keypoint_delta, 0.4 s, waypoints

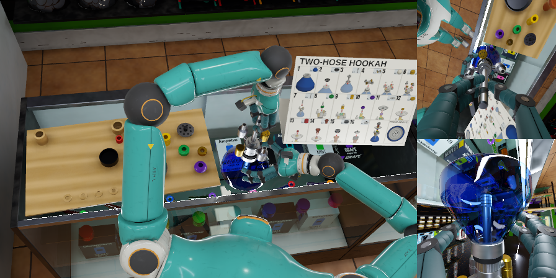R 210 1103 634, -86 42 29, -31 2 -95, 90, tips 0 -52 147, 12 62 148, -12 48 147. L 197 917 642, 0 100 1, -43 -1 90, 2, tips 0 10 145, 12 -11 146, -12 -9 146. Base. Camera 1190, 6 84 54, 100 -7 0

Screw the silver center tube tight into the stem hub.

R499507501495504485505503512t500518499i500486502m500487499 L506501502518500495483500503t500492497i500506498m500505498 B499500500
